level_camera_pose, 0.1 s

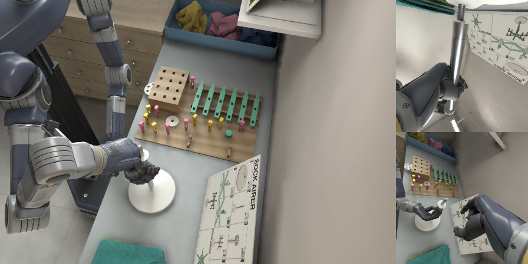R -160 691 311, 0 100 0, 76 0 65, 24, tips 15 20 124, 15 74 125, 6 43 74, -10 40 66, -21 39 60. L -111 911 401, 75 -66 -6, -5 -15 99, 0, tips 12 -51 120, 21 -46 123, 2 -51 124, -12 -52 121, -28 -57 109. Base. Camera 1893, 3 86 51, 100 -3 0
R460673328500600500576500565024t500500500i500500500m500500500r500500500l500500500 L472728350575434494495485599000t500500500i500500500m500500500r500500500l500500500 B500500500

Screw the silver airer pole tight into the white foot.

Rm500499500l500500499 Lt504480489i498513493m502509495r500502499l502501500
